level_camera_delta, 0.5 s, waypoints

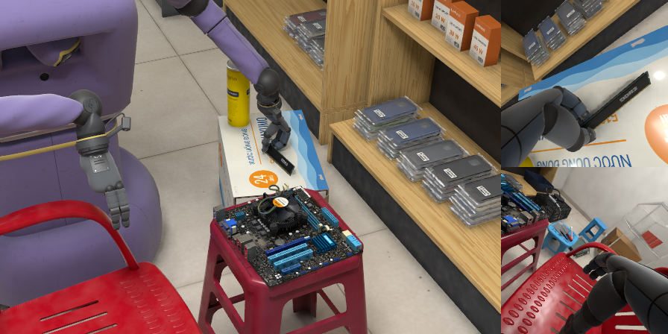R -268 1053 1276, -1 100 0, 38 0 -93, 83, tips 17 -11 104, 26 92 107, 7 92 107. L 54 1327 1860, -41 88 -25, -73 -48 -48, 3, tips 17 -28 106, 26 -47 106, 7 -47 106. Camera 1602, 0 60 80, 100 0 0

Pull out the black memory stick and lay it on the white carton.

R500500500500500500500 L502500502522500464539t500514500i500471498m500477499
